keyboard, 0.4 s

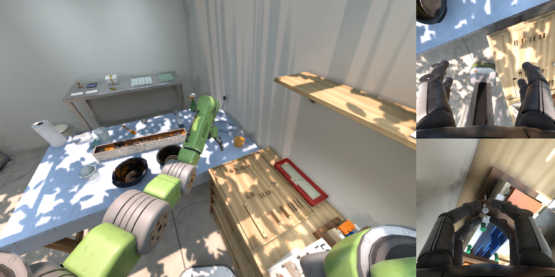R 787 700 -13, 0 100 0, -61 0 -79, 17, tips 18 -16 146, 18 17 146, -18 15 147, -18 -15 147. L -1 551 520, 0 100 0, 100 0 6, 126, tips 18 74 147, 18 -74 147, -18 -74 147, -18 74 147. Base. Camera 850, 0 68 73, 100 0 0

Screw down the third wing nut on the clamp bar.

R> x12 thumb 0 5 0 index 0 -4 0 middle 0 -3 0 ring 0 3 0
